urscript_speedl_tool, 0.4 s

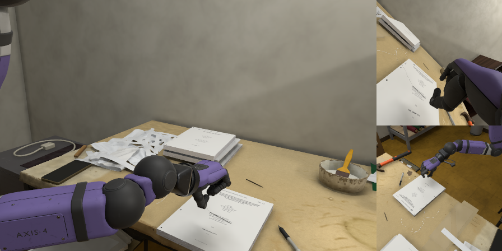R 76 359 592, 39 87 31, 48 -48 74, 8, tips 18 29 104, 18 67 105, 6 36 87, -9 32 78, -19 32 71. Camera 467, 1 30 95, 100 -5 0

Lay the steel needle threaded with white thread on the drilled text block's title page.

halt
